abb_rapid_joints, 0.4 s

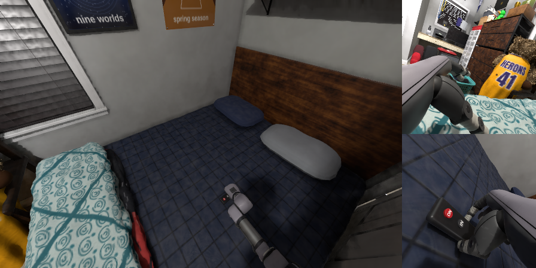R joints -3 10 73 -11 -30 8, 454 -398 417, 6 -26 -96, 100 -2 7, 24, tips 14 20 124, 23 72 125, 5 45 63, -12 43 56, -28 40 50. L joints -48 6 138 103 55 -36, 280 370 679, 88 25 -40, 12 -94 -32, 96, tips 15 12 123, 26 -105 124, 5 -106 125, -16 -106 122, -40 -102 103. Torso joints 231. Base. Head -30 44. Camera 231 -41 1348, 62 -36 -69, -50 -87 0
T_ROB_R: MoveAbsJ [-2.9,9.7,72.8,-11.3,-29.7,8.4], vmax, fine, tool0;
T_ROB_R: g_MoveTo 23.7;
T_ROB_R: Set_thumb [14.3,19.6,124.2];
T_ROB_R: Set_index [22.7,71.9,124.9];
T_ROB_R: Set_middle [5.0,44.7,62.8];
T_ROB_R: Set_ring [-11.8,42.7,55.7];
T_ROB_R: Set_little [-27.8,40.2,50.4];
T_ROB_L: MoveAbsJ [-47.9,6.0,138.4,103.0,55.1,-35.7], vmax, fine, tool0;
T_ROB_L: g_MoveTo 96.0;
T_ROB_L: Set_thumb [15.0,12.0,123.1];
T_ROB_L: Set_index [25.9,-105.4,124.4];
T_ROB_L: Set_middle [5.0,-106.2,125.3];
T_ROB_L: Set_ring [-16.1,-106.4,121.7];
T_ROB_L: Set_little [-39.7,-102.0,103.2];
Set_torso [230.6];
Set_base [0.0,0.0,0.0];
Set_head [-30.1,44.0];

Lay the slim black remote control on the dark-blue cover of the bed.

T_ROB_R: MoveAbsJ [-3.0,9.8,72.8,-11.3,-29.6,8.5], vmax, fine, tool0;
T_ROB_R: g_MoveTo 24.0;
T_ROB_R: Set_thumb [14.3,18.4,124.2];
T_ROB_R: Set_index [22.7,73.1,125.0];
T_ROB_R: Set_middle [5.0,44.7,62.7];
T_ROB_R: Set_ring [-11.6,42.0,56.5];
T_ROB_R: Set_little [-27.3,39.5,51.0];
Set_base [-0.3,0.1,0.0];
